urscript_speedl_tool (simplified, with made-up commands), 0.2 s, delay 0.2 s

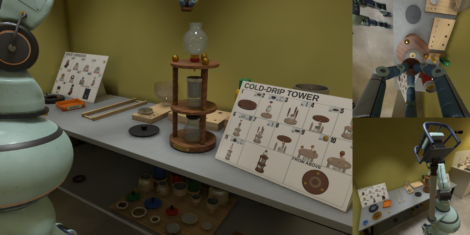R 36 -56 1022, 0 100 0, 84 0 54, 13, tips 0 -14 146, 11 7 145, -14 7 146. Base. Camera 473, 0 34 94, 100 0 0

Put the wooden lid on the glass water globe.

speedl(in_tool([-0.031, 0.036, 0.036, 0.00, 0.00, 0.00]), a=5)
rq_move(255)
set_thumb([0.000, 0.000, 0.000])
set_index([0.000, 0.000, 0.000])
set_middle([0.000, 0.000, 0.000])
set_base([0.000, 0.000, 0.00])
